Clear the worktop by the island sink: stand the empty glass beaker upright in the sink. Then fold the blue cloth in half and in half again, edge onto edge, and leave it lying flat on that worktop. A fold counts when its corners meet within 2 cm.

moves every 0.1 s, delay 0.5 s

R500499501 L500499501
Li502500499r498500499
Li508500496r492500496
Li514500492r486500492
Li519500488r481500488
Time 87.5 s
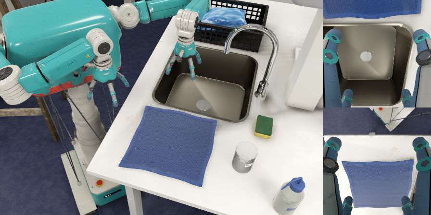C548 R454697445500600500590500544126t500427623i572500623m500572623r428500623e391660415 L525704486500600501410500456126t500573623i573500623m500427623r427500623e543668554

Li516500489r484500489
Li511500492r489500492
Li507500495r493500495
hold
Lt500499500m500501500
L504499492498499499500t500491500m500509500
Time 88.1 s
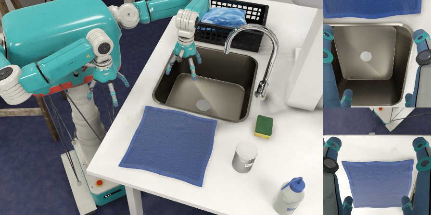C548 R454697445500600500590500544126t500427623i572500623m500572623r428500623e391660415 L525704486500600501410500456126t500573623i584500617m500427623r416500617e543668554

L511501479496498497500t500488500m500512500
L519504466493497496500t500489500m500511500e504510478
L524505458491497495500t500497501i499500501m500506502r501500501e503507475
R499498500 L526504455491497494500t500486502i497500503m500523502r503500503
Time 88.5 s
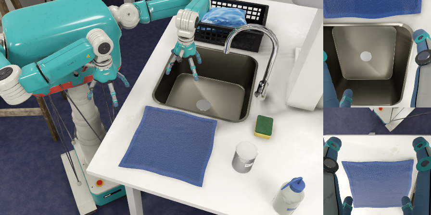C548 R454697445500600500590500544126t500427623i572500623m500572623r428500623e391660415 L525704487500600501410500456126t500573623i597500608m500427623r403500608e543668554

L526504454491496494500t500501499i499500500m500502499r501500500
L526505454490496494500t500501498
L526505454490496494500t500502499m500499499
L526505454490496494500t500501499m500495499
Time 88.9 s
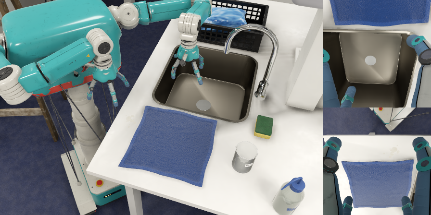C548 R454698445500600500590500544126t500427623i572500623m500572623r428500623e391660415 L532706476504600494412501453108t500561623i597500608m500439623r403500608e545672545

L526505454490496494500i502500498r498500498
L527505454490496494500i502500498r498500498
L527505454490496494500i502500498r498500498
L526505454490496493500i504500496r496500496
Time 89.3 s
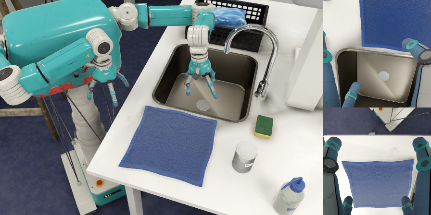C548 R454697444500600500590500544126t500427623i572500623m500572623r428500623e391660415 L544709455513597481415502448101t500559623i593500611m500445624r407500611e545678532

L526505454490496493500m500499500
L524505458491497494500
L520504465492497495500
L513502478494498497500
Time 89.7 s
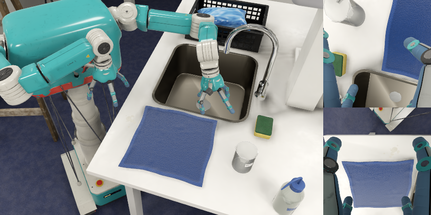C548 R454697444500600500590500544126t500427623i572500623m500572623r428500623e391660415 L554711437522593471418501443103t500559623i592500612m500443623r408500612e544681522

L505500491
hold
hold
hold
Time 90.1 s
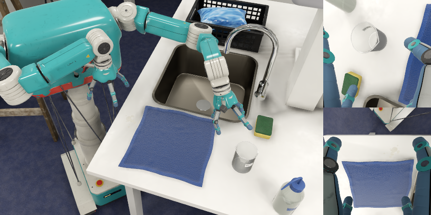C548 R454697444500600500590500544126t500427623i572500623m500572623r428500623e391660415 L567714416533585459421501438104t500559623i592500612m500442623r408500612e538684506

hold
hold
L499497502
L499496502
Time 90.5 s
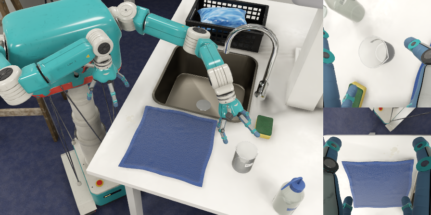C548 R454697445500600500590500544126t500427623i572500623m500572623r428500623e391660415 L569715411535583457422500438104t500559623i592500612m500442623r408500612e538685504

hold
L500498501
hold
L500500500t500498501
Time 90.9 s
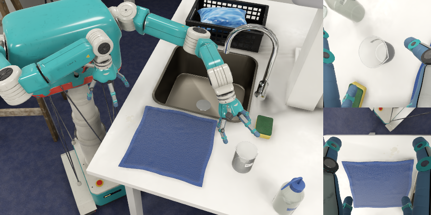C548 R454697444500600500590500544126t500427623i572500623m500572623r428500623e391660415 L569715411535583457422500437104t500559623i592500612m500442623r408500612e538685504

L503507498t500492501i503500497m500509501r497500497
L507515495t500497500i504500496m500503500r496500496
L510522492t500492500i503500497m500512500r497500497
L512525491t500503500i504500496m500499500r496500496
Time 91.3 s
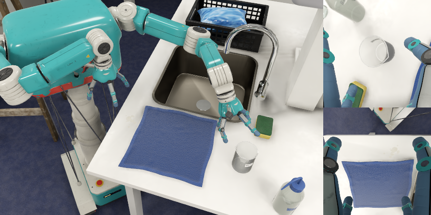C548 R454697444500600500590500544126t500427623i572500623m500572623r428500623e391660415 L569714412535583457422500437104t500559623i592500612m500442623r408500612e538684504

L512525491t500495500i503500497m500509500r497500497
L511524491t500504500i504500496m500495500r496500496
L510521493m500495499
L508515495
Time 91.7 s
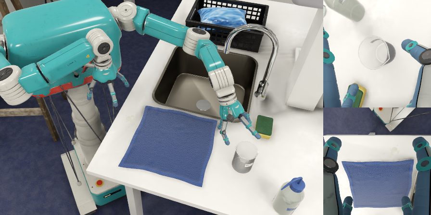C548 R454697444500600500590500544126t500427623i572500623m500572623r428500623e391660415 L572719410535583457422500437094t500554623i592500612m500446624r408500612e536687502

L504507498
hold
hold
hold
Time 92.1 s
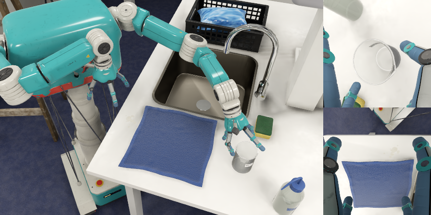C548 R454697444500600500590500544126t500427623i572500623m500572623r428500623e391660415 L577730406535583457422500438090t500553624i592500612m500450624r408500612e532690496

Lt500493500m500506500
Lt500486500m500513500
hold
Lm500512500
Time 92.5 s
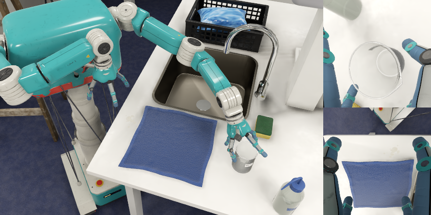C548 R454697444500600500590500544126t500427623i572500623m500572623r428500623e391660415 L579734405535583456422500438098t500556623i592500612m500444623r408500612e531691494

Lm500511500
Lt500498500m500501500
Lt500503499m500506499
Lt500493498i502500499m500518496r498500499
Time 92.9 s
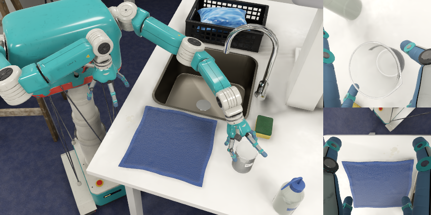C548 R454697444500600500590500544126t500427623i572500623m500572623r428500623e391660415 L579734405535583457422500438082t500547624i592500612m500451623r408500612e531691494

Lt500485497i499500501m500529492r501500501
Lt500481497i496500503m500527492r504500503
L499498500t500475494i494500504m500530490r506500504
Li494500504r506500504
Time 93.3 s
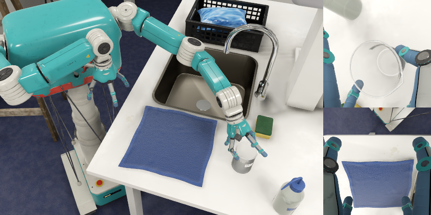C548 R454697444500600500590500544126t500427623i572500623m500572623r428500623e391660415 L579734405535583456422500437073t500544624i592500612m500458623r408500612e531691494

Li494500504r506500504
Li494500504r506500504
hold
hold
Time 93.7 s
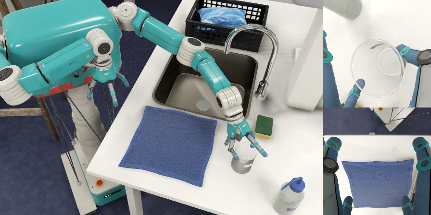C548 R454697444500600500590500544126t500427623i572500623m500572623r428500623e391660415 L579734405535583457422500437069t500545623i590500614m500462622r410500614e531691494

hold
hold
hold
L499486504
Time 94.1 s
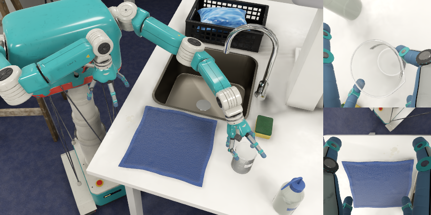C548 R454697444500600500590500544126t500427623i572500623m500572623r428500623e391660415 L579734405535583457422500437069t500544623i583500618m500462623r417500618e531691494

L499475509500499500500
L498471521500496500500
L497476533500493500500
L497486545500489500500
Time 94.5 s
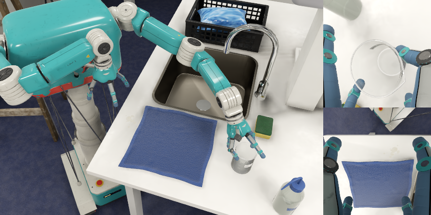C548 R454697444500600500590500544126t500427623i572500623m500572623r428500623e391660415 L579734405535583457422500437069t500544623i581500620m500462623r419500620e531691494

L496494552500486500500
L495498555500485500500e515502548
L495499556500485500500
L496499555500485500500
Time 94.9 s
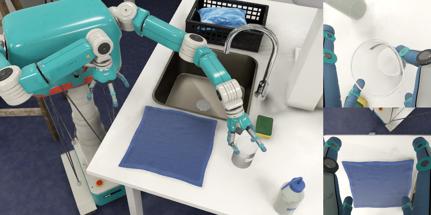C548 R454697444500600500590500544126t500427623i572500623m500572623r428500623e391660415 L578725410537583458424500435069t500544623i581500620m500462623r419500620e537687503

L496498555500485501500
L495498555500485501500
L495499555500485500500t500478495i499500500m500531489r501500500
L495499555500485500500
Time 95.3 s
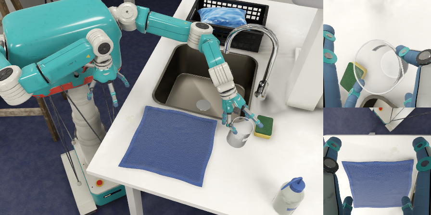C548 R454697444500600500590500544126t500427623i572500623m500572623r428500623e391660415 L576723433545583466439500421069t500544623i581500620m500461623r419500620e544687524

L496499555500485501500
L496502554500485501500t500477495i497500501r503500501
L496509551501486500500
L497525541501489500500i496500502r504500502
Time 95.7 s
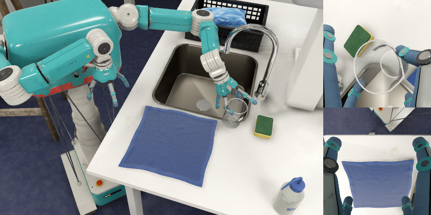C548 R454697444500600500590500544126t500427623i572500623m500572623r428500623e391660415 L575723454550583475456500410069t500544623i581500620m500461623r419500620e545684539

L498540527500492500500
L499549514
L500553504
L500554501
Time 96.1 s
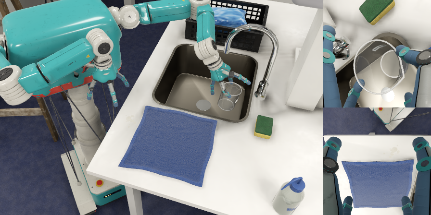C548 R454697445500600500590500544126t500427623i572500623m500572623r428500623e391660415 L573724480555583488480500402069t500544623i579500620m500461623r421500620e542671560

L499554500
L499553500500499500500
L499551500
L499543500500500500500
